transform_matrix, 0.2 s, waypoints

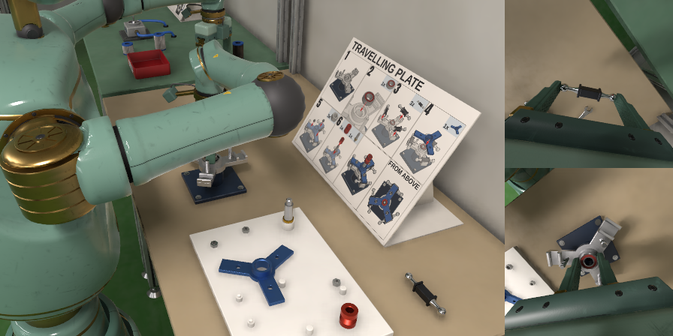R 384 71 72, -5 2 -100, 31 95 0, 31. L 554 504 102, 0 0 -100, 86 50 0, 99. Base. Camera 107 -796 640, 33 76 -56, 92 -40 0
right matrix: -0.949 0.312 -0.052 0.384 0.312 0.950 0.019 0.071 0.056 0.002 -0.998 0.072; gripper: 0.031
left matrix: -0.504 0.864 -0.001 0.554 0.864 0.504 0.002 0.504 0.002 0.000 -1.000 0.102; gripper: 0.099
base: 0.000 0.000 0.000

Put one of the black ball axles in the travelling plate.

right matrix: -0.949 0.312 -0.052 0.385 0.312 0.950 0.021 0.070 0.056 0.004 -0.998 0.070; gripper: 0.023
left matrix: -0.509 0.861 -0.003 0.555 0.861 0.509 0.000 0.504 0.001 -0.002 -1.000 0.103; gripper: 0.095
